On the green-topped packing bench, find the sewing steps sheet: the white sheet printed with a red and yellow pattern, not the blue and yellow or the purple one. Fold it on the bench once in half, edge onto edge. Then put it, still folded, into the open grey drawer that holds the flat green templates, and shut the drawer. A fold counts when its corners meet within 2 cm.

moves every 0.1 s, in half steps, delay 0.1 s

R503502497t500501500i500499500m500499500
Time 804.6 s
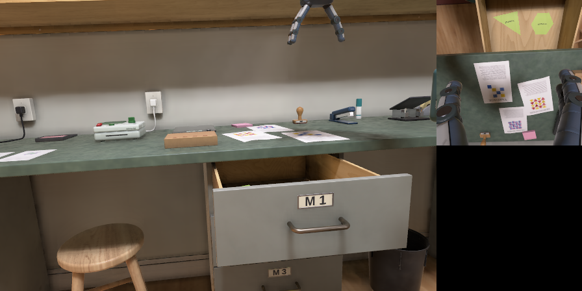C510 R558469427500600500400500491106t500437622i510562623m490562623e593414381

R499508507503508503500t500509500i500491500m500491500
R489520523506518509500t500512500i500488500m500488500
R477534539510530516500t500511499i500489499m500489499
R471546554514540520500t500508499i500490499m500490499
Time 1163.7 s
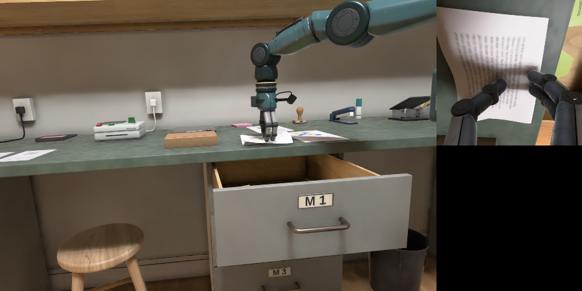C510 R530532451499600504516504401024t500490622i510527623m490529623e572468409

Ri500495500m500495500
Ri500495500m500495500
Ri500495500m500495500
Ri500495500m500495500
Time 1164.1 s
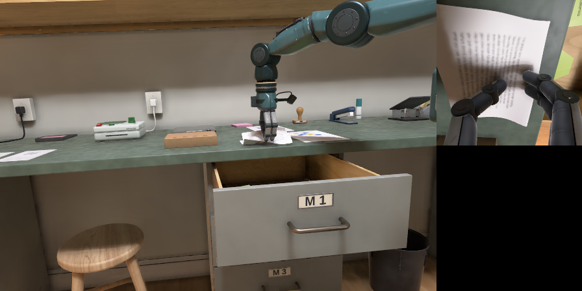C510 R530532451499600504516504401018t500490622i510521623m490524623e572468409

Ri500495500m500495500
Ri500495500m500495500
Ri500495500m500495500
Ri500495500m500494500
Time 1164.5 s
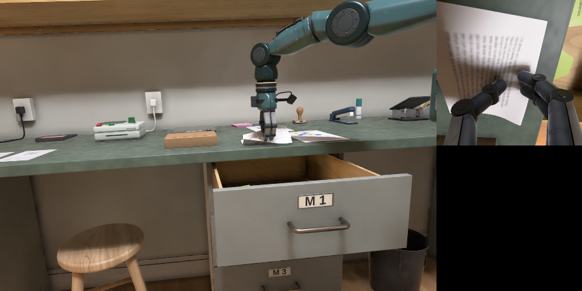C510 R530532451499600504516504401012t500490622i510515623m490518623e572468409

Ri500495500m500494500
Rm500494500
Rt500502499i500498499m500498499
Rt500513494i500491496m500490496
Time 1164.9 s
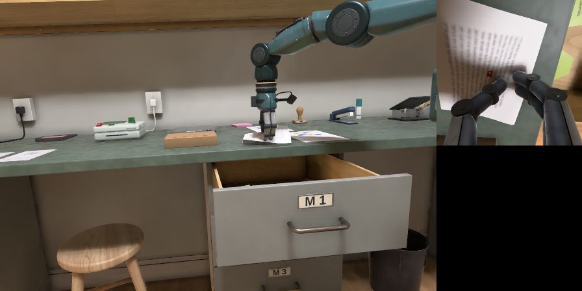C510 R530532451499600504516504401007t500490622i510510623m490512623e572468409

Rt500521489i500485493m500485493
Rt500516492i500488495m500488495
Rt500491504i500504502m500503502
Ri500505503
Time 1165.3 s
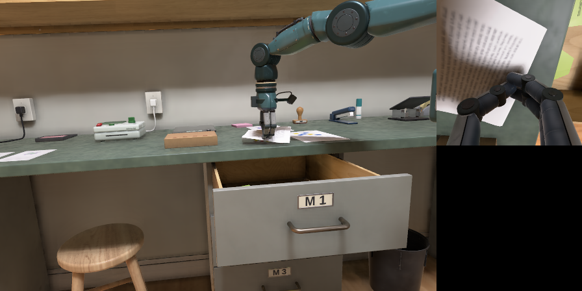C510 R530532451499600504516504401000t500501617i510504620m490504620e572468409

Rm500504502
hold
hold
hold
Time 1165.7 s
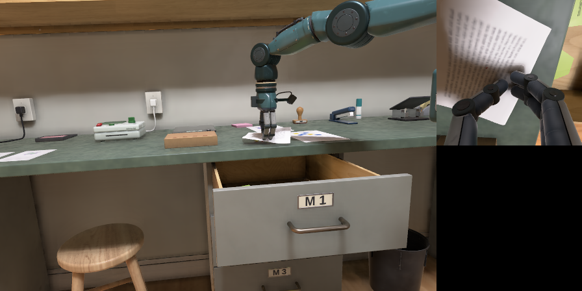C510 R530532451499600504516504401003t500491622i510508623m490508623e572468409

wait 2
R503494497
R503488497
R503482497
R504476499
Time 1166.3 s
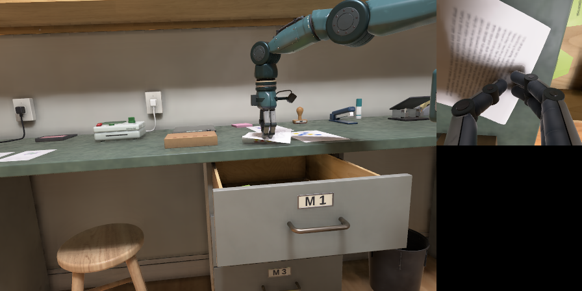C510 R530531451499600504516504401003t500491622i510508623m490508623e572468409

R507476507
R510480513
R507488507
hold
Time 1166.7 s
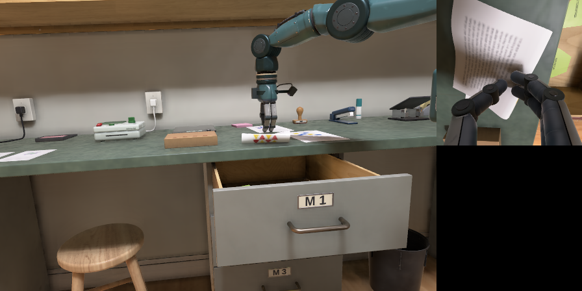C510 R531526453499600504515504401003t500491622i510508623m490508623e572465409

hold
hold
hold
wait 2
R504500496
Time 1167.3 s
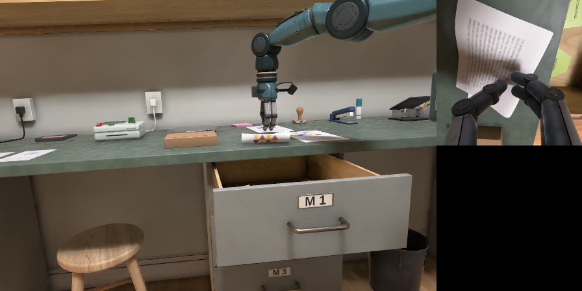C510 R531525453499600504516504401003t500491622i510508623m490508623e572465410

hold
R503500497
hold
hold
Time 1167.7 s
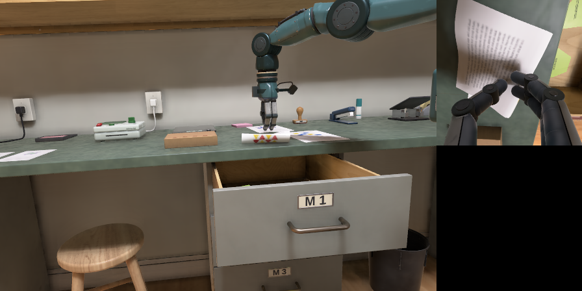C510 R531525453499600504516504401003t500491622i510508623m490508623e572465410

R504502501500508500500
R504504507503516500500
R504504513507524499500
R503506514507530499500
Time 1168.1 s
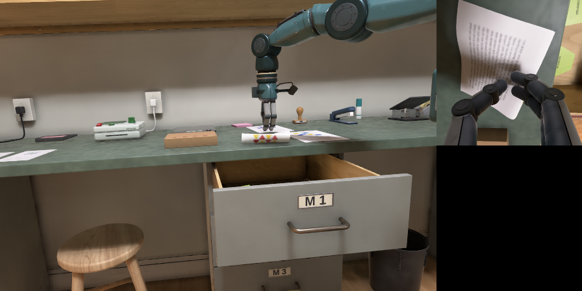C510 R531526454500600505507505400003t500491622i510508623m490508623e572465410

R504508516507532499500
R504508513507530499500
R503514508504520499500
R504520504501510501500
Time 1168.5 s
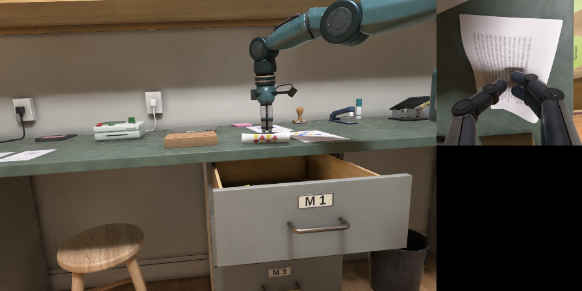C510 R532528458503600509484510402003t500491622i510508623m490508623e569468410

R503524500500506500500
R503524500
R503522497
R503516497501500501500
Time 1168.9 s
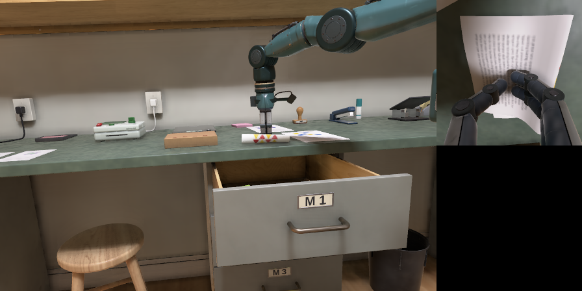C510 R531532459504600509481510402003t500491622i510508623m490508623e567471410

R506512497
R503508497
hold
hold
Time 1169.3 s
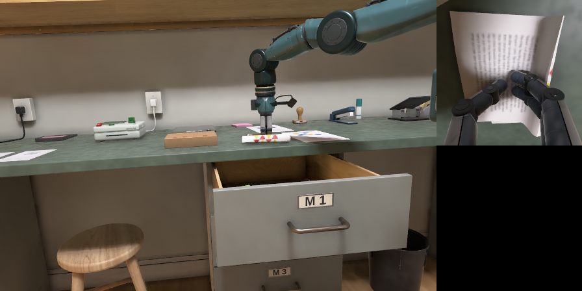C510 R532535459503600509481510402003t500491622i510508623m490508623e568472410

Ri500501500
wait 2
R503500494500504500500i500502500
R503500492499510501500m500500501
R501502490499516501500i500501500
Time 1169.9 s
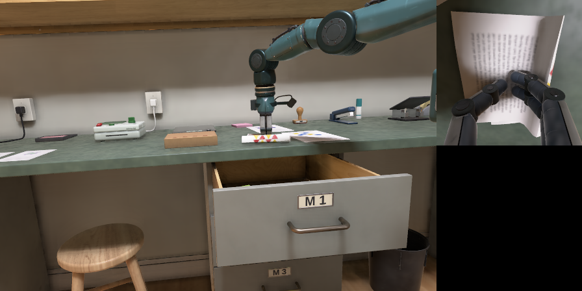C510 R532535459503600509480510403004t500491622i510508623m490508623e567472410

R503502489499522501500
R503502486496530501500e497502497
R501502484494534503500e500506497
R500502483496536504500m500502500e501496501
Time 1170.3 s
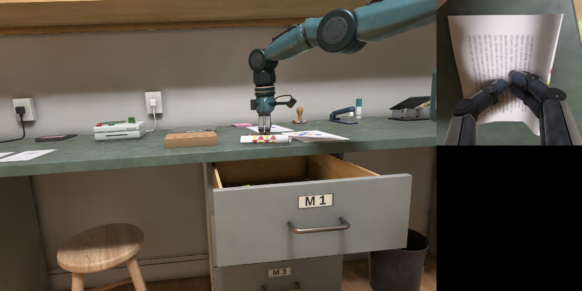C510 R531535457504600507463507407003t500491622i510509623m490508623e567472410

R503502483496536501500i500500501
R503502483496536501500
R500502483496536501500m500502501
R500502483496536501500m500501501
